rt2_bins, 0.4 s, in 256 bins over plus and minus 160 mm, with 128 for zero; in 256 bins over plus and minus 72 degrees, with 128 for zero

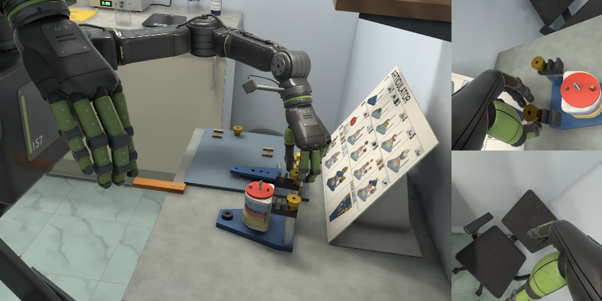R 357 -309 379, 0 0 -100, 86 -51 0, 96, tips 15 -12 123, 21 106 124, 4 106 125, -13 107 122, -28 104 102. L 576 137 123, 0 2 -100, -58 81 1, 32, tips 17 -23 124, 24 -70 125, 6 -69 125, -10 -40 62, -22 -40 55. Base. Camera 583 -726 645, -16 85 -49, 97 22 7

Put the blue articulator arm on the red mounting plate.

0 128 128 128 128 128 128 0 128 128 128 128 128 128 128 128 128 128 128 128 128 128 128 128 128 128 127 128 141 174 127 127 128 128 129 128 128 128 128 128 128 129 128 129 129 128 128 128
